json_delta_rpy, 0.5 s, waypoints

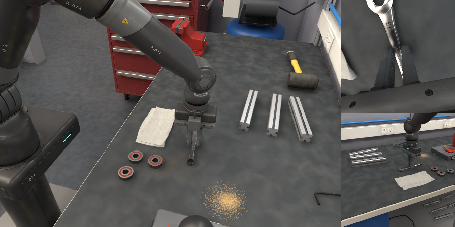R 584 143 862, 0 0 -100, 99 13 0, 13. Camera 688 -440 1416, -23 76 -61, 96 28 0

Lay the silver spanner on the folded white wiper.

{"arm": {"position": {"x": -60.9, "y": 23.0, "z": 41.8}, "rotation": {"roll": 0.1, "pitch": -0.1, "yaw": -3.1}, "grip": 0.00}}
